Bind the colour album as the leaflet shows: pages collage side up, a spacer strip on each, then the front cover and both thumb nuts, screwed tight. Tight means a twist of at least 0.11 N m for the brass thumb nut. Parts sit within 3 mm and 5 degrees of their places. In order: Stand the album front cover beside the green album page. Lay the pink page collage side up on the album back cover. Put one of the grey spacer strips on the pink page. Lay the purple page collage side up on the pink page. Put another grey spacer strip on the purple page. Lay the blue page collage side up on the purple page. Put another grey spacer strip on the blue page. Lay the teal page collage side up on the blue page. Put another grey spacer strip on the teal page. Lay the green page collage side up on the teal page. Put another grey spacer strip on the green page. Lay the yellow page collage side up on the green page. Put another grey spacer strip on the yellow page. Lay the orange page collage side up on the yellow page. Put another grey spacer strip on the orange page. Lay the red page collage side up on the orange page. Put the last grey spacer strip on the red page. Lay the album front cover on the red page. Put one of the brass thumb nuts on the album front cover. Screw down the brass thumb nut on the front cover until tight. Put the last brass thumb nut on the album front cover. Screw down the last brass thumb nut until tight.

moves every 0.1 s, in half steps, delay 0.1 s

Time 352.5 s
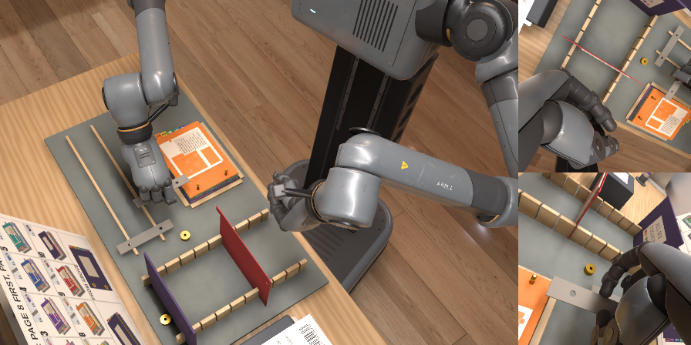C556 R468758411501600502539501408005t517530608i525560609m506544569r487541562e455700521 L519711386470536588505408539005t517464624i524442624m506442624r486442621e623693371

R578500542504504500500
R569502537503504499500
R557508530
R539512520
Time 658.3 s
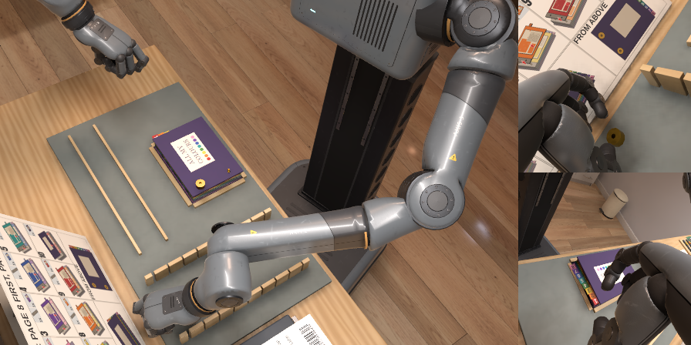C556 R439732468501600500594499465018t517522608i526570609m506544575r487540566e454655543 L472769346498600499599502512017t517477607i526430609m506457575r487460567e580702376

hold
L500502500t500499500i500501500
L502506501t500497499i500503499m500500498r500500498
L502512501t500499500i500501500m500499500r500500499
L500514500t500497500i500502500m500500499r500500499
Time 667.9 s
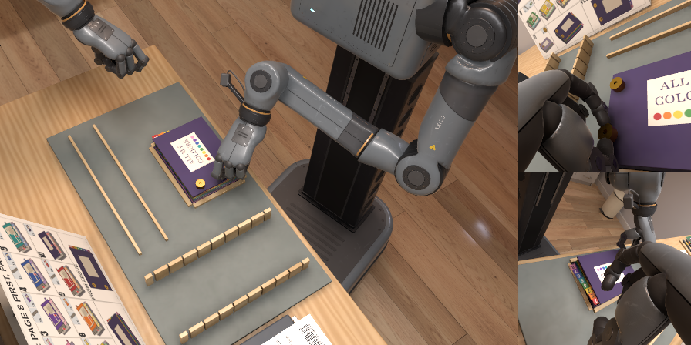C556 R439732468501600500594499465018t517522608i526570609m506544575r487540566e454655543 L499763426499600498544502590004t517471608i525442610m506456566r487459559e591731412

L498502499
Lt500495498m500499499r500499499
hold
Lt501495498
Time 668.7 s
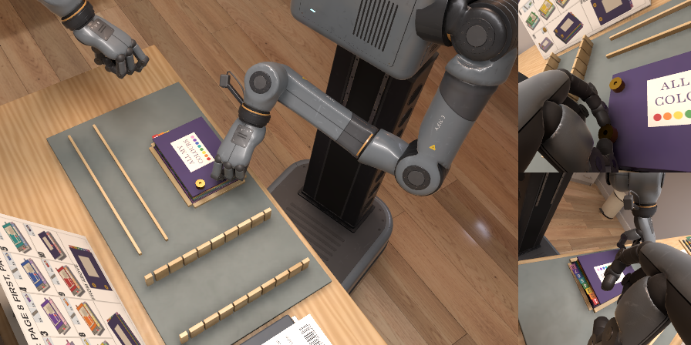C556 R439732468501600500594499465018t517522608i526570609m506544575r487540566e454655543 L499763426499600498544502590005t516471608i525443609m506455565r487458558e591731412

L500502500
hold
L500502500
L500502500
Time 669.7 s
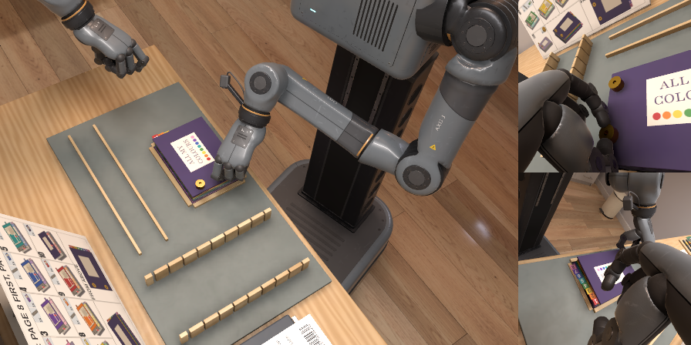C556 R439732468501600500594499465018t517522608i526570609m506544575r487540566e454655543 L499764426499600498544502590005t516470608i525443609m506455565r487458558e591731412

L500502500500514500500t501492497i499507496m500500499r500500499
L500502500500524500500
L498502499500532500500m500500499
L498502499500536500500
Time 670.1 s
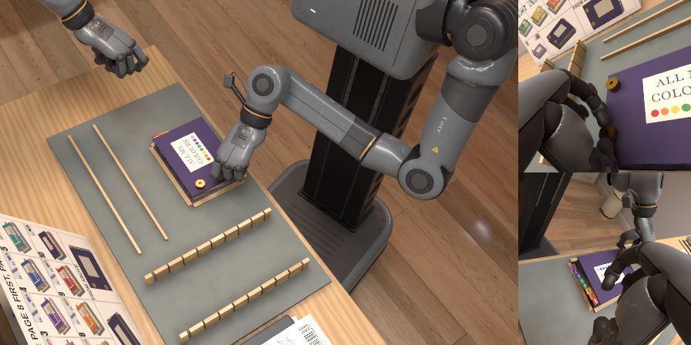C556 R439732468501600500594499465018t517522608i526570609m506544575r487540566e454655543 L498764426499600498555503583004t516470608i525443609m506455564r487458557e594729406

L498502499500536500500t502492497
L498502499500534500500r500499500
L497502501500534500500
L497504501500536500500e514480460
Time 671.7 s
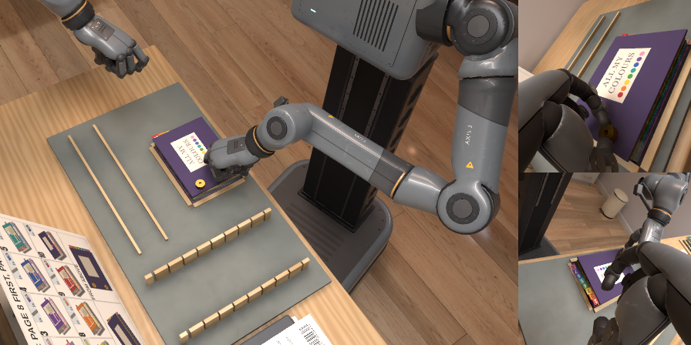C556 R439732468501600500594499465018t517522608i526570609m506544575r487540566e454655543 L497764426497600499600503494005t517470608i525443609m506455564r486457557e600709378

L501506503500536500500
L501506503500534500500
L502506501500534500500
L502506501501528498500
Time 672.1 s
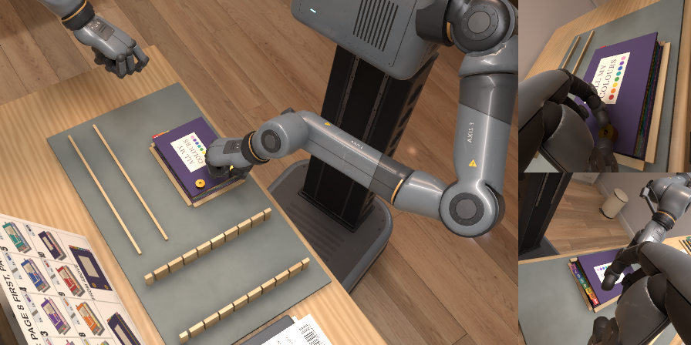C556 R439732468501600500594499465018t517522608i526570609m506544575r487540566e454655543 L496764426497600500596503471005t517470608i525443609m506455564r486457557e597704373

L502506501501520498500
L502506501500510500500
hold
hold
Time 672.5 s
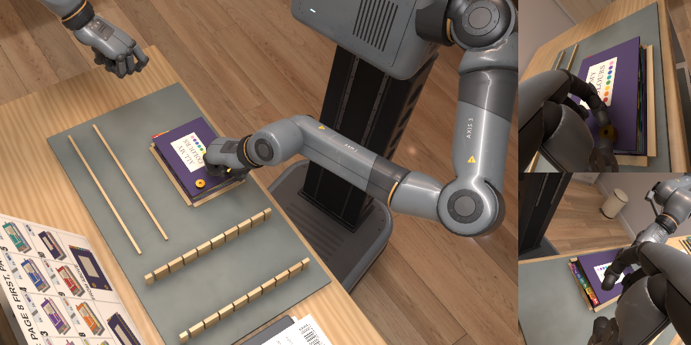C556 R439732468501600500594499465018t517522608i526570609m506544575r487540566e454655543 L496764427497600500590503457005t517470608i525443609m506455564r486457557e594698370

L502506501501508498500
L501506503501516498500
L501506503500524500500
L502506504500532500500
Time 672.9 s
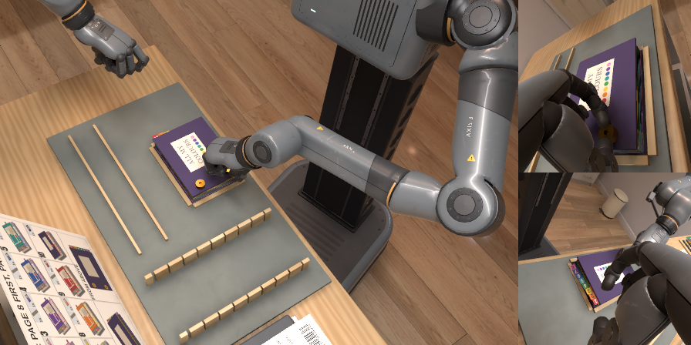C556 R440732468501600500594499465018t517522608i526570609m506544575r487540566e454655543 L496764427497600501587503452005t517470608i525443609m506455564r486457557e593696369

L502506504499536497500e458444481
L502506504499536497500e454442483
L503506502500534500500e456446489
L503504502500534500500e457450494
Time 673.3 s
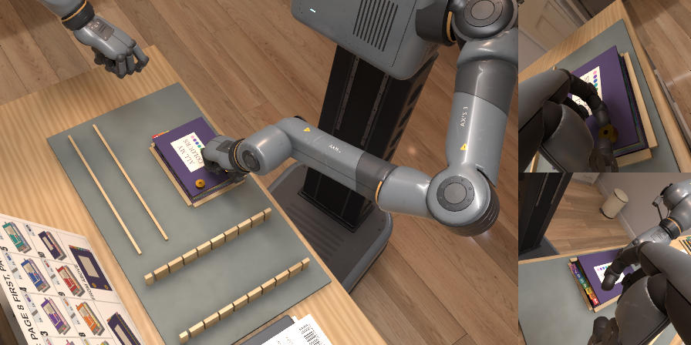C556 R439732468501600500594499465018t517522608i526570609m506544575r487540566e454655543 L496764427498600501573502432005t516470608i525443609m506455564r486457557e585685365

L503506502501534498500
L503506502501536498500
L503504502498536499500
L503504502498536499500
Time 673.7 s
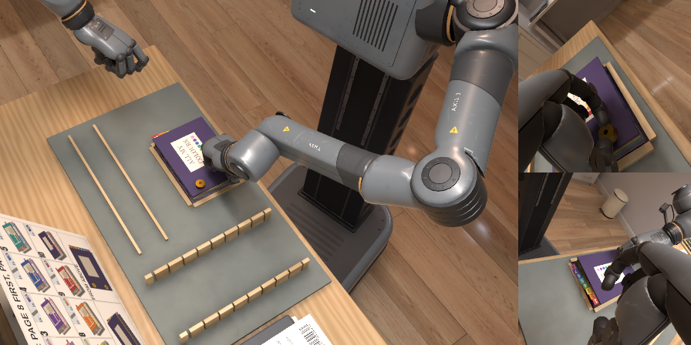C556 R439732468501600500594499465018t517522608i526570609m506544575r487540566e454655543 L496764428498600502550503414005t517470608i525443609m506455564r486457557e574675365

L503504502501536498500
L503504502501536498500
L503504502500536500500
L503504502500536500500e477510512
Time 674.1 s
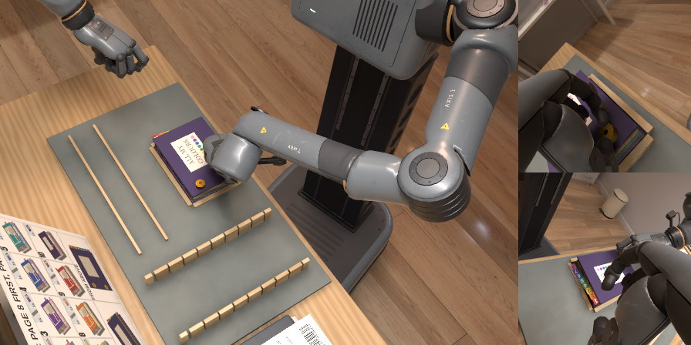C556 R439732468501600500594499465018t517522608i526570609m506544575r487540566e454655543 L496764428499600502526503403005t517470608i525443609m506455564r486457557e571678367

L503504502501534498500e476508514
L502504501501536498500
L504504500500536500500
L504504500500536500500
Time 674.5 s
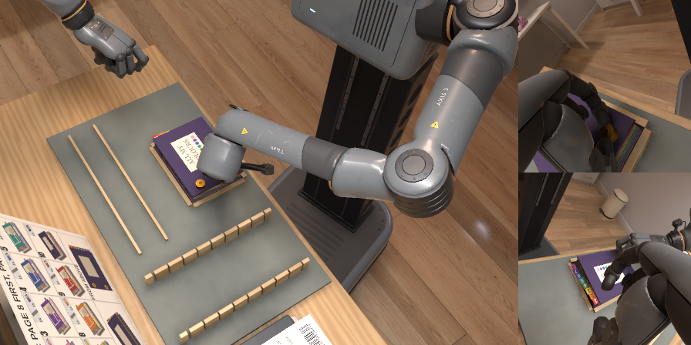C556 R439732468501600500594499465018t517522608i526570609m506544575r487540566e454655543 L496764429499600503500503400005t517470608i525443609m506455564r486457557e566680370

L503504499498536499500
L503504499498536499500
L504504500500536500500
L504504500500534500500e473500519
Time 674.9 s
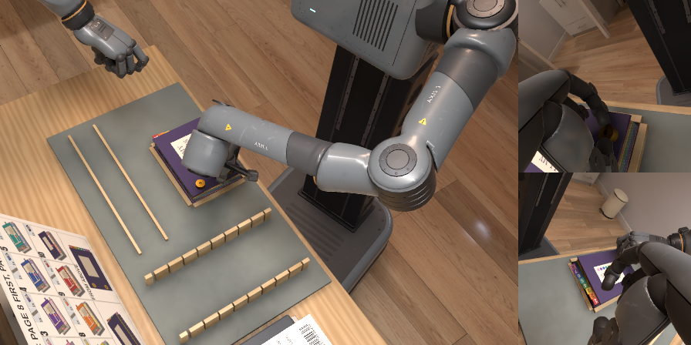C556 R439732468501600500594499465018t517522608i526570609m506544575r487540566e454655543 L497764429500600503474503403005t517470608i525443609m506455564r486457557e560681374

L504502500498534499500e471496518
L504502500498536499500e472500521
L505504498500536500500e475502520
L504504498500534500500
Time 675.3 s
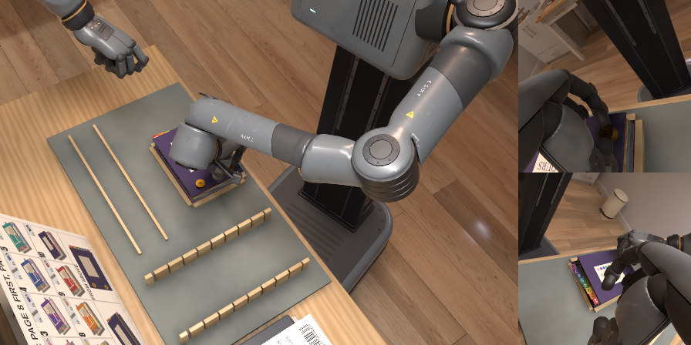C556 R439732468501600500594499465018t517522608i526570609m506544575r487540566e454655543 L497764429501600502450502413005t516470608i525443609m506455564r486457557e554680378

L504504498500528500500
L504504498500520500500
L502502497498510499500
L502504497498504499500
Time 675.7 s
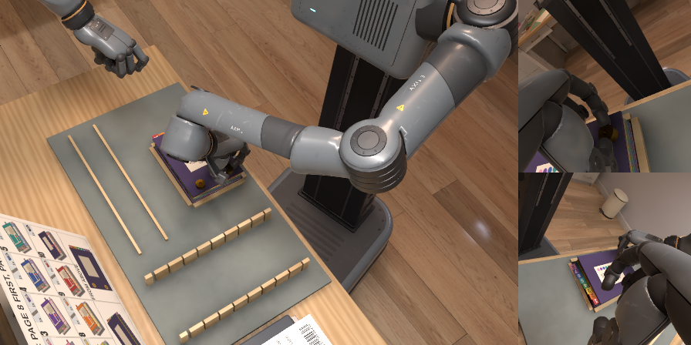C556 R439732468501600500594499465018t517522608i526570609m506544575r487540566e454655543 L497764429501600503435503424005t516470608i525443609m506455564r486457557e552681381

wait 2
Lt501496499i500504499
L502502497t501500500i500501500
Lt500501500i500499500
Lt500502500i500498500
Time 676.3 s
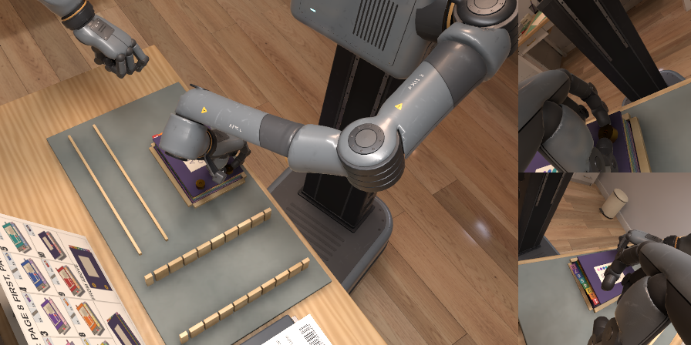C556 R439732468501600500594499465018t517522608i526570609m506544575r487540566e454655543 L497764429501600502434502424005t516470608i525443610m506455564r486457557e551681381

Lt500503500i500497500
Lt500503500i500497500
L499500502t500508501i501490499m500501504r500501504
Lt501506500i501490499m500501507r500501505
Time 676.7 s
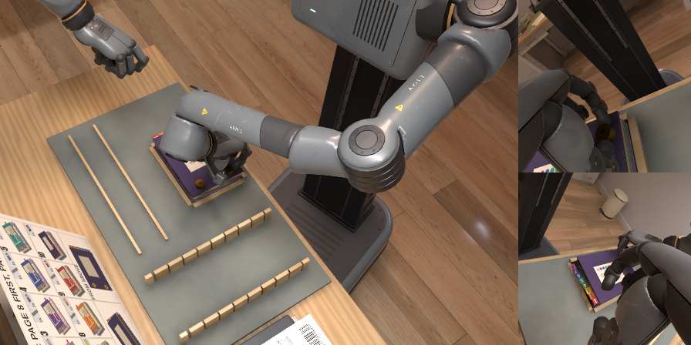C556 R439732467501600500594499465018t517522608i526570609m506544575r487540566e454655542 L498764429501600502435502424010t516474608i525439610m506455564r486457557e552681381

Lt501502500m500501507r500501505
Lm500500506r500501505
Lm500500504r500501504
L500500500500498500500r500501503
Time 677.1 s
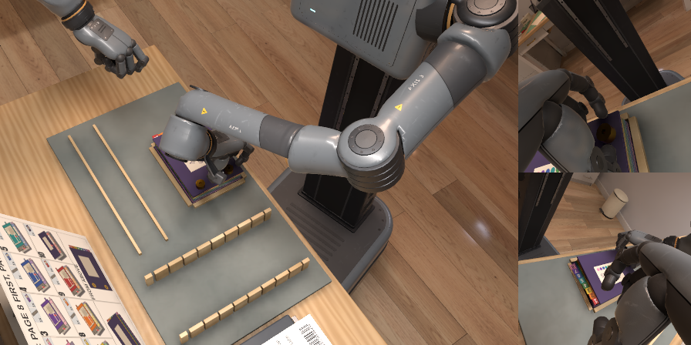C556 R439732467501600500594499465018t517522608i526570609m506544575r487540566e454655542 L497764429501600502435502424018t517478608i526430609m506456573r487459564e551681381

L500500500500492500500r500501502
L501500498500480500500m500500501
L501500498500472500500
L498500499500468500500
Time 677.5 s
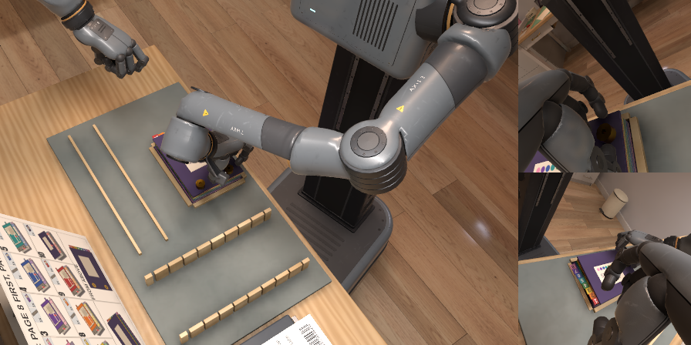C556 R439732468501600500594499465018t517522608i526570609m506544575r487540566e454655543 L497764429501600502443502418018t517478608i526429609m506456575r487460567e554681379

L498500499502464501500e523496481
L498500499502464501500
L500500500500464500500
L500500500500464500500
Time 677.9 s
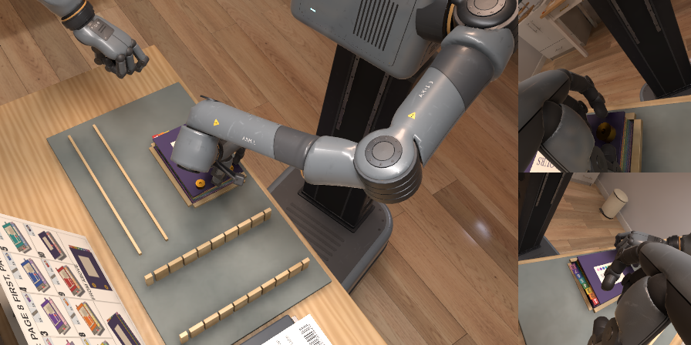C556 R439732468501600500594499465018t517522608i526570609m506544575r487540566e454655543 L497764429500600502466502406018t517478608i526429609m506456575r487460567e559681375

L500500500500466500500
L501500498500466500500
L501500498502464501500
L499500497502464501500e524490482
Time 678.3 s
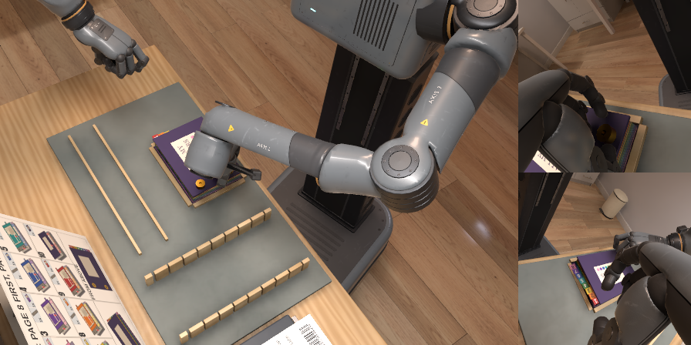C556 R439732468501600500594499465018t517522608i526570609m506544575r487540566e454655543 L497764428500600502492502400018t517478608i526429609m506456575r487460567e566680371

L498500499500466500500
L498498499500466500500
L498498499499464502500
L499500497499464502500
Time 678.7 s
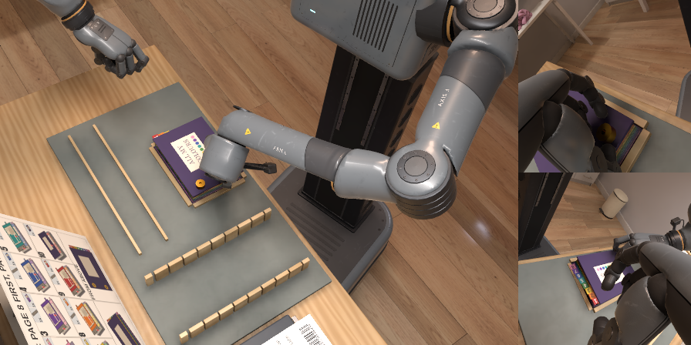C556 R439732467501600500594499465018t517522608i526570609m506544575r487540566e454655543 L496764428500600502515502401018t517478608i526429609m506456575r487460567e569678368

L501500498500466500500
L501500498500466500500e513480489
L498500499500464500500e512478491
L499500497500464500500e516486493
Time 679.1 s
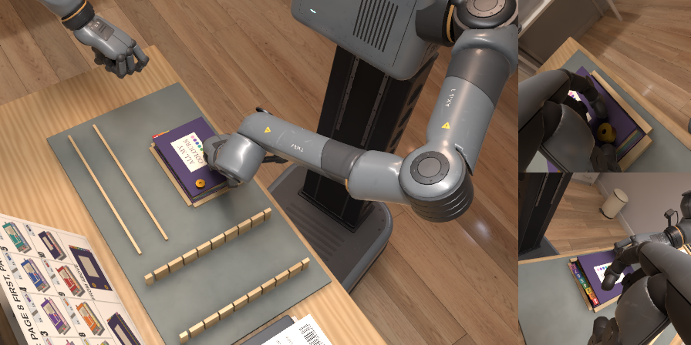C556 R439732467501600500594499465018t517522608i526570609m506544575r487540566e454655543 L496764428499600501544502410018t517478608i526429609m506456575r487460567e573674365

L503500499502464501500e523500492
L504500500502466501500
L503500499500466500500
L498500499499464502500
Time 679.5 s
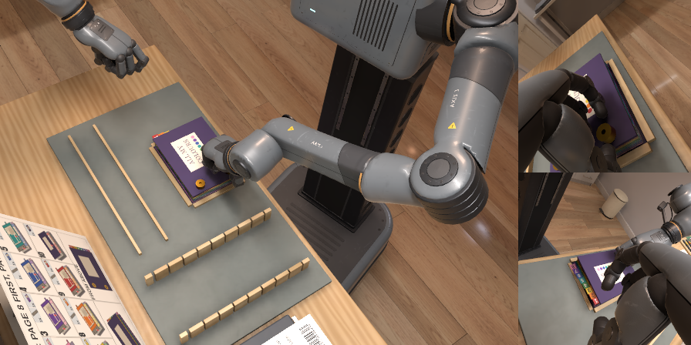C556 R439732468501600500594499465018t517522608i526570609m506544575r487540566e454655543 L496764428499600502563502423018t517478608i526429609m506456575r487460567e577675364

L498500499499464502500
L501500498499464502500
L501500498500464500500
L501500498500464500500
